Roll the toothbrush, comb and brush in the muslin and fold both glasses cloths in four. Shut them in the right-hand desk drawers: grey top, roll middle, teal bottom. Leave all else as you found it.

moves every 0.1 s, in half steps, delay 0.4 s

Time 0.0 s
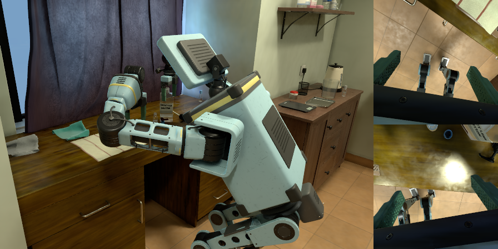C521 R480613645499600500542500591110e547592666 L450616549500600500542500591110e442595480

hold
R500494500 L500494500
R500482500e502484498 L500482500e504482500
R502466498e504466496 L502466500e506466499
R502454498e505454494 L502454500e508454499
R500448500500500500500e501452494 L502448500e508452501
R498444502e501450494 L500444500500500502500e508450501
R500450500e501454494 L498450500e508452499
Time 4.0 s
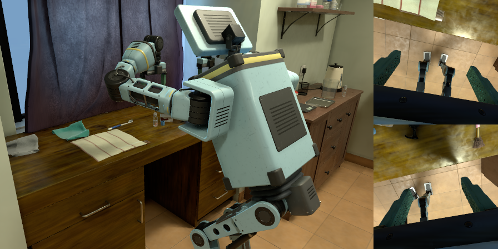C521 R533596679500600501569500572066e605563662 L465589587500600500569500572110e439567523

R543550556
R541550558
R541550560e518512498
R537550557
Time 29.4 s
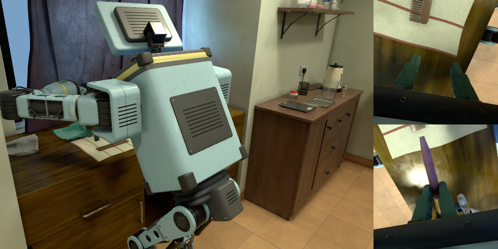C521 R440623618500600500433500574013e509574651 L399637552499600501573501431050e357578487

R459542442500496502500e440518475 L500492474
R457540440500496500500e442516473 L495490469
R456538434500496500500e439520466 L493490465
R504490500502500500500e510496505 L497500492502500500500 B500500500
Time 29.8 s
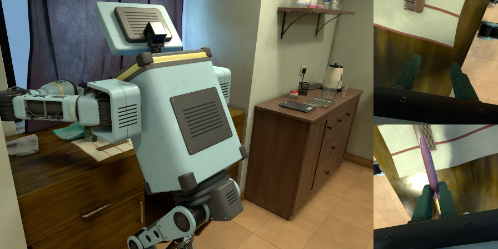C521 R431631606500600499431500572013e496579646 L400636547499600500572500431050e357577482

R522470528502502500500
L495502490 B500500499
hold
hold
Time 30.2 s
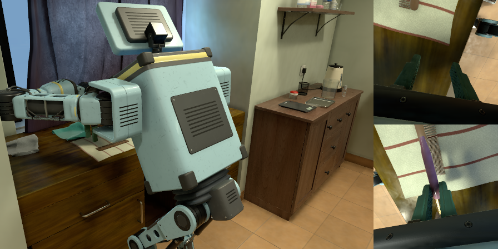C521 R424639596500600499429501570013e488581643 L401635546499600500572500430050e357577481

L498500498500500500500
L502500502
L507502507
L509502511
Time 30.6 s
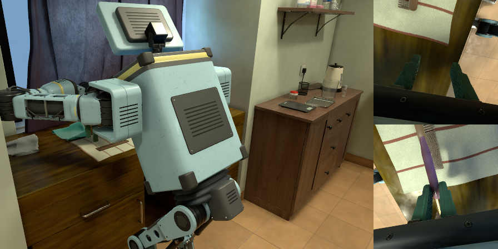C521 R428635601500600499430500571013e491580644 L401635546499600500571501430050e357577482

L507500509
hold
hold
hold
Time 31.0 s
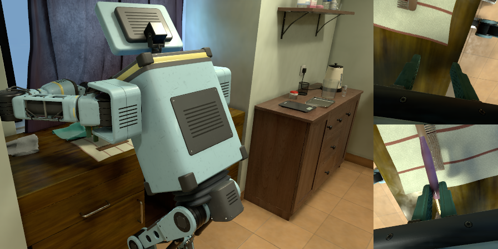C521 R427635600500600500430500571013e490580644 L402635546499600500571501430050e357577485

hold
Le500474500
Le502452504
Le504436504
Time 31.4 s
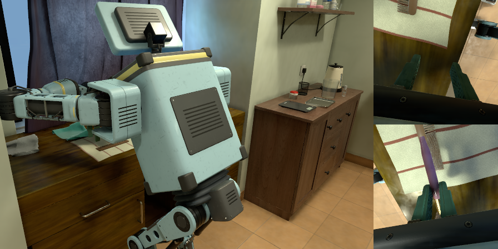C521 R427635601500600500430500571013e491580644 L403635547499600500571501430050e357577485

Re500496500 Le507438507
Le509436507
Le513442511
Le515434509
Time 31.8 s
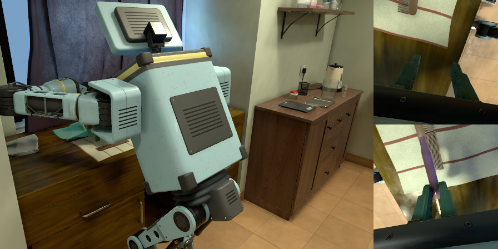C521 R427635601500600499430500571013e491580644 L403635547499600500571501430050e358569486

Le519434512
Le523436516
Le525438516
Le528440519
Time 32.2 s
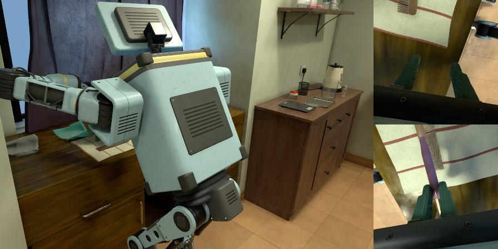C521 R427635601500600500430500571013e491580644 L403635547499600500571501430050e360556488

Le521458512
hold
hold
hold
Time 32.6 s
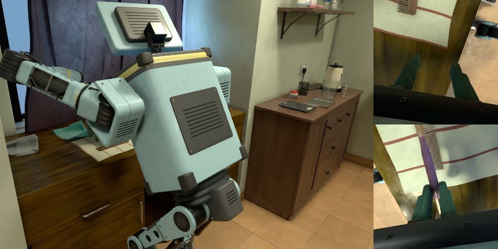C521 R427635601500600500430500571013e491579644 L403635547499600500571501430050e366542492

R484518476
R470536455500498500500
R463544446500496500500
R462540452500496502500
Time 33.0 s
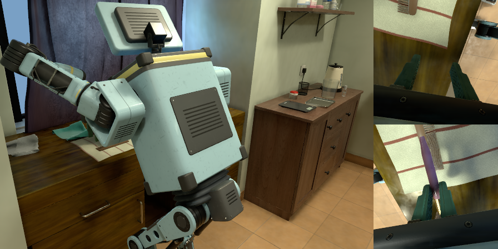C521 R427635601500600500430500571013e491580644 L403635547499600500571501430050e367540492

R464540453500496502500
R466538453
R477536468
R489532487
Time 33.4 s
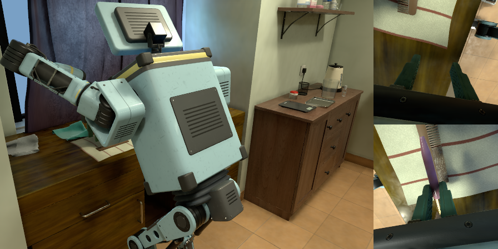C521 R421642592500600499429500570013e481585638 L403635547499600500571501430050e367540492

R496530496
R498528498
R498528498
R498526498
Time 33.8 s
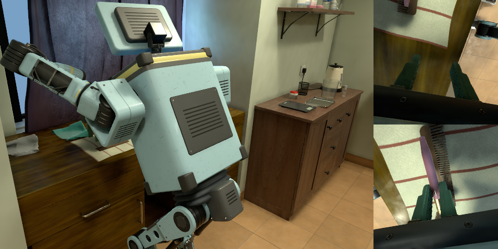C521 R415651584500600500428500569013e475590633 L403635547499600500571501430050e367540492

R498516498
R498506500
hold
hold
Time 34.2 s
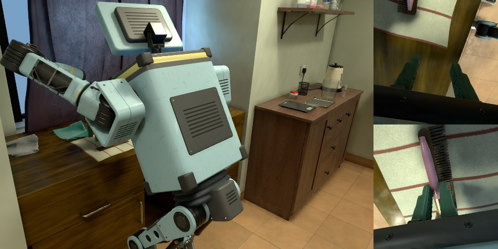C521 R415656583500600499428500569013e474593632 L403635547499600500571501430050e367540492

R500502500
R500506500
hold
hold
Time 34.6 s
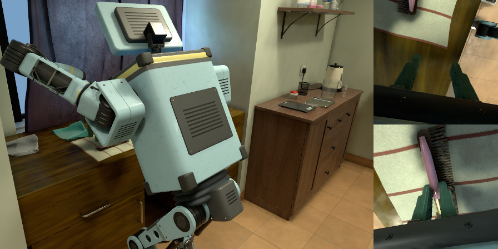C521 R414658583499600499428500569013e474594631 L403635547499600500571501430050e367540492

hold
hold
R502500500
hold
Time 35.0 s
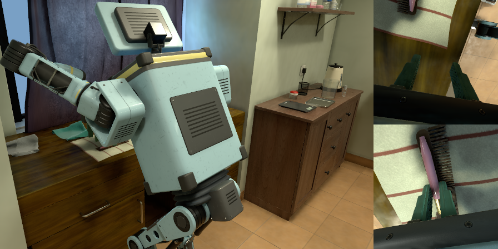C521 R415659583499600499428500569013e474594631 L403635547499600500571501430050e367540492

hold
hold
R500500500500500500514
R500500500500500500513
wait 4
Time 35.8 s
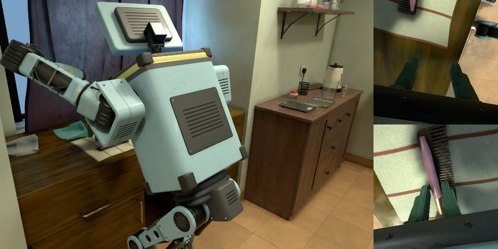C521 R415659583499600499428500569026e474594631 L403635547499600500571501430050e367540492

R502480500500500500514e500482504
R504462502
R502452504
R501458508
R496472540500498500500
R492488572500496500500
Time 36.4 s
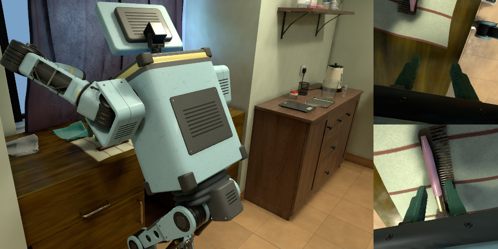C521 R415654584499600500428500569040e475591632 L403635547499600500571501430050e367540492

R490496587500496500500
R490498587500496500500
R490498587500494500500
R488498587e523488516
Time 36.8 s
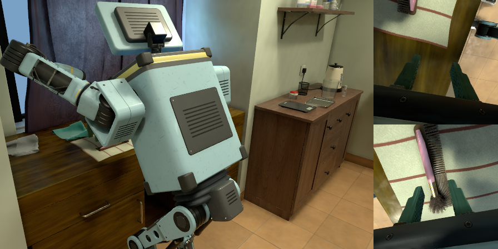C521 R414648594499600499426500568040e478588636 L403635547499600500571501430050e367540492

R488496587502496500500
R488494589502496500500
R490494587500496500500
R490494587500496500500
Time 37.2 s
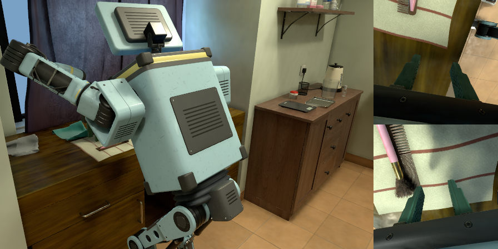C521 R412648613499600499424500565040e483586640 L403635547499600500571501430050e367540492

R490496585502496500500
R491498583502496500500
R492508568
R494518550
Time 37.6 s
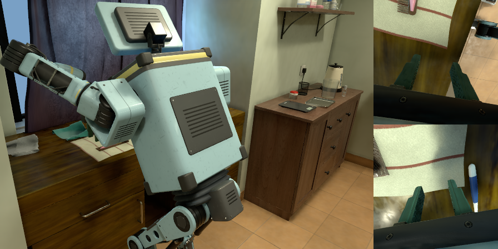C521 R410647629500600499422500563040e486585641 L403635547499600500571501430050e367540492

R494524542
R494520540
R496512526
hold
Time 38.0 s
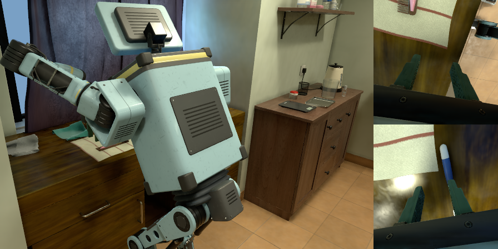C521 R408649645500600499421500562040e485586640 L403635547499600500571501430050e367540492

hold
R500500500
R500502502500500500496
R498514500500498500500e498500498
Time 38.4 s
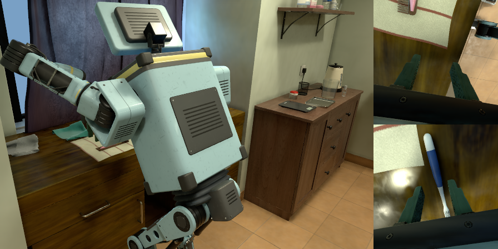C521 R407651650500600500421500562040e483587639 L403635547499600500571501430050e367540492

R496528498e494506495
R496534498500498500500
R498534498
R500528500500498500500
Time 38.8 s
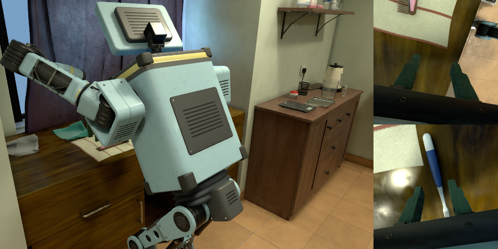C521 R407652650499600500421500561036e483587639 L403635547499600500571501430050e367540492

R500522500
hold
R500504498
hold
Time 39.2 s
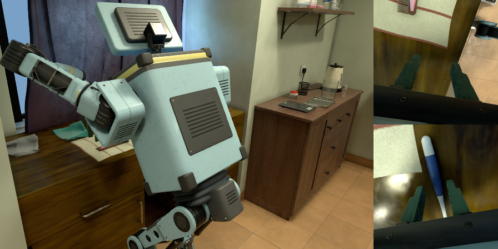C521 R407659649500600500420500560036e482591638 L403635547499600500571501430050e367540492

hold
R500500500500500500496
hold
R500500500500500500496
hold
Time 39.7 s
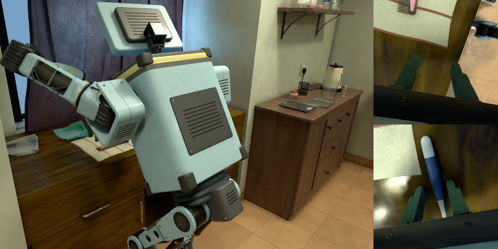C521 R407660649499600500420500560036e482591638 L403635547499600500571501430050e367540492

R500500500500500500496
hold
R500500500500500500496
hold
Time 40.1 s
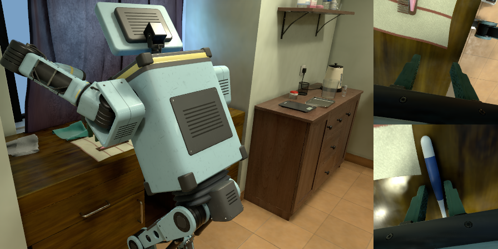C521 R407660649499600500420500560028e482591638 L403635547499600500571501430050e367540492

R500500500500500500496
hold
R500500500500500500496
hold
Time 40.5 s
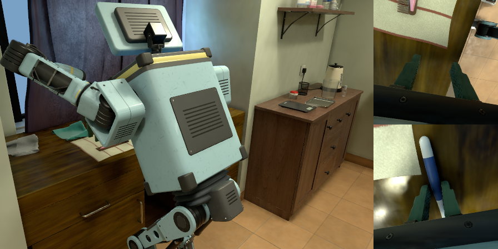C521 R407660649499600500420500560016e482591638 L403635547499600500571501430050e367540492

R500500500500500500496
hold
R500500500500500500496
hold
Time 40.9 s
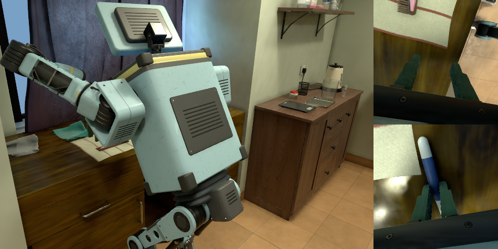C521 R407660649499600500420500560013e482591638 L403635547499600500571501430050e367540492

hold
R500482498
R501462494
R501452492
R501456486
R500472460500502500500
R496488429500504500500e500492500
R498496413500506500500e494496497
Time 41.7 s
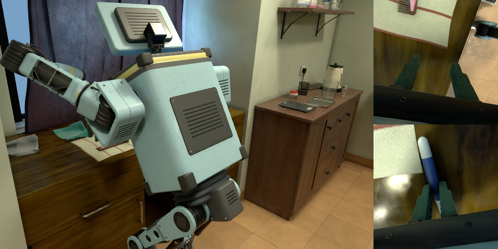C521 R407655648499600500420500560013e483588639 L403635547499600500571501430050e367540492

R498496411498506500500e490498495
R500498412498504500500e487502493
R498496411500504500500e485500491
R498496409500506500500e479502486
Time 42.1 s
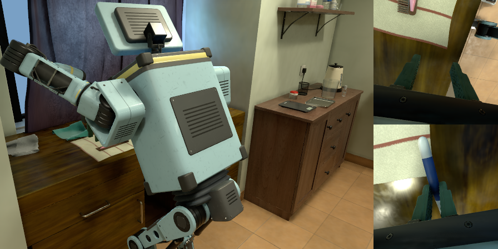C521 R406650638499600500421499562013e483586639 L403635547499600500571501430050e367540492

R498496409e475500484
R498496409498504500500
R500498410498506500500
R502496412500506500500
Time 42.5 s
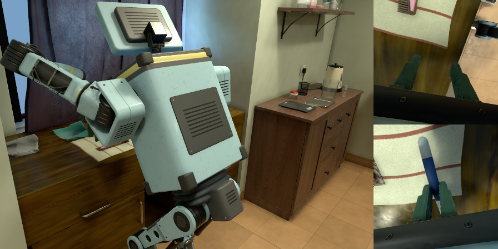C521 R406650619499600500424499565013e480587637 L403635547499600500571501430050e367540492

R501498416500504500500
R503506438
R505516462
R506520476
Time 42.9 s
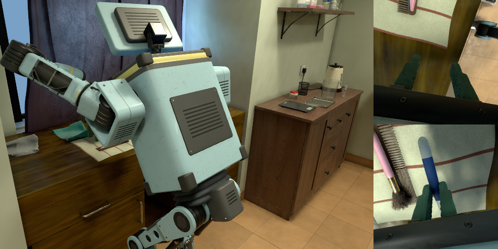C521 R406649599499600500426499568013e474587633 L403635547499600500571501430050e367540492

R506520478
R503514486
R501504494
hold
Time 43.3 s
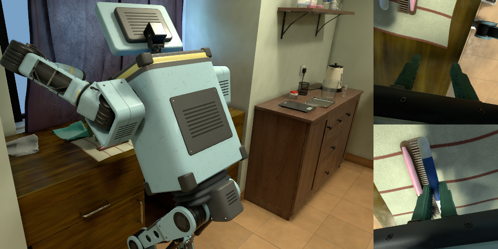C521 R407651587499600500427499569013e471589630 L403635547499600500571501430050e367540492

hold
R500508502
R500514502
R502518500
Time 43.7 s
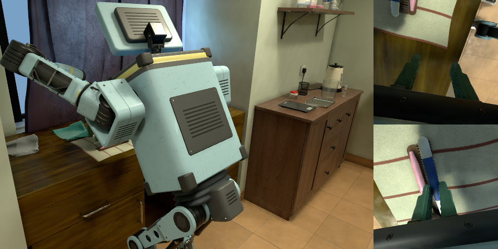C521 R407653585499600500427499569013e471591629 L403635547499600500571501430050e367540492

R502518500
R502520500e498502498
R500518500
R500510500
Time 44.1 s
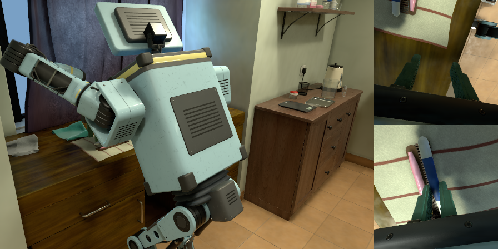C521 R408655585499600500427499569013e471592629 L403635547499600500571501430050e367540492

hold
R500500500
hold
R500500500500500500515
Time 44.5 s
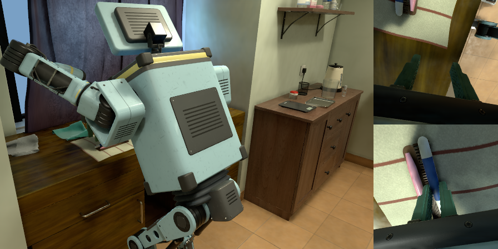C521 R408659585499600500427499569013e471593629 L403635547499600500571501430050e367540492

R500500500500500500505
hold
R500500500500500500496
hold
hold
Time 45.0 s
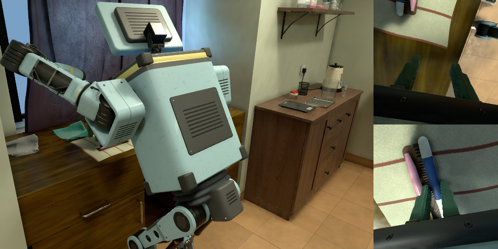C521 R408659585499600500427499569021e471593629 L403635547499600500571501430050e367540492

R500500500500500500496
hold
R500500500500500500496
hold
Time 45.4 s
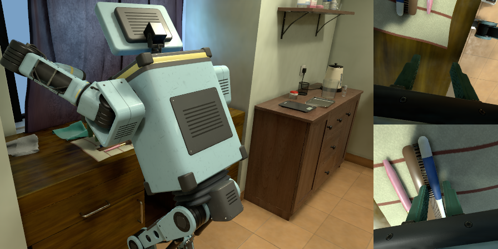C521 R408659585499600500427499569024e471593629 L403635547499600500571501430050e367540492

hold
hold
R500484498
R500470498500500500503
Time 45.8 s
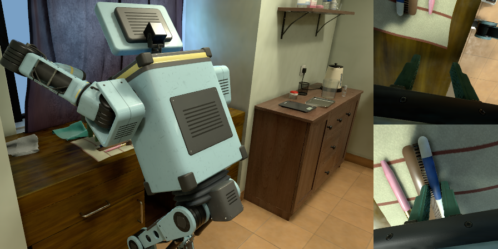C521 R408659585499600500427499569019e471593629 L403635547499600500571501430050e367540492

R500464498
R506466501
R530472505500500498496
R557478509
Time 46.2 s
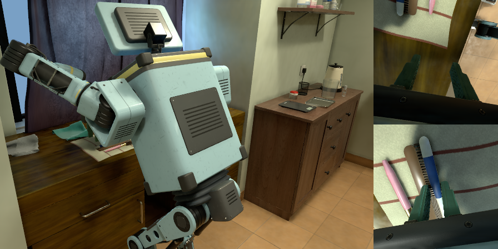C521 R408655585499600500427499569022e471591629 L403635547499600500571501430050e367540492

R569482510500500500500
R571482510
R570482508
R568482508e546484530
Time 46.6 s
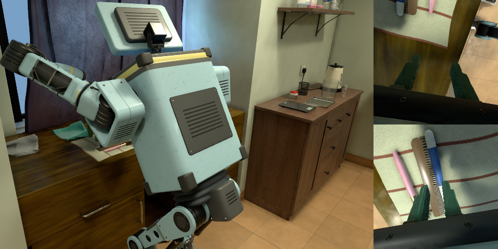C521 R416649586499600500427500569018e475588633 L403635547499600500571501430050e367540492

R567482510
R565482512
R541490508
R514496501
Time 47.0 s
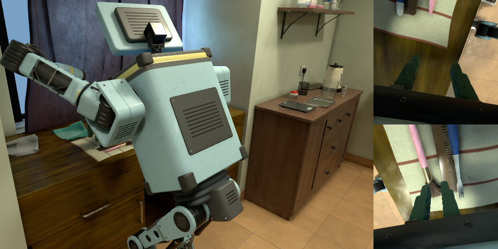C521 R431645588499600500427499569018e485586641 L403635547499600500571501430050e367540492

hold
hold
hold
hold
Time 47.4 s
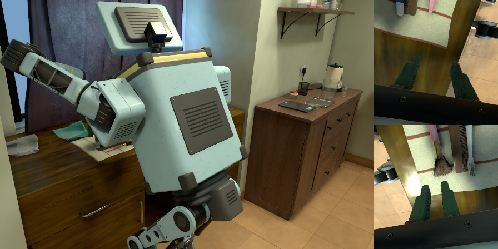C521 R438643589499600500427499569018e492585644 L403635547499600500571501430050e367540492

R510508499500500500508 L512516505500500500494e495516514
R518518496 L521532508e488538525
R522524496 L525540510500498500494e485552531
R520522496 L525538512e487550531
R523520494 L527538512500498498494e495538534
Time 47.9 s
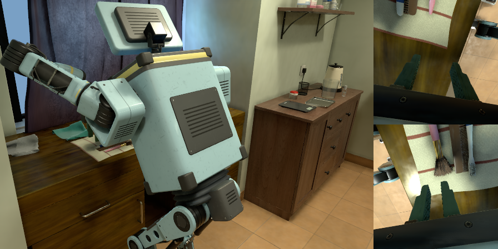C521 R439644589499600500427499569018e492585644 L404636547499600500571501430044e366541493

R523522494 L527538510e503530538
R523522492 L525538510500498500494
R521518494 L521534510
R514512495 L514522505
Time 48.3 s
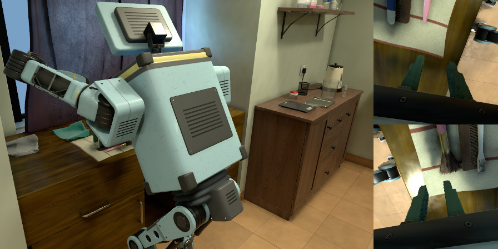C521 R443648588499600500427499569026e495588645 L409644550500600500572500431032e364551501

hold
hold
hold
hold
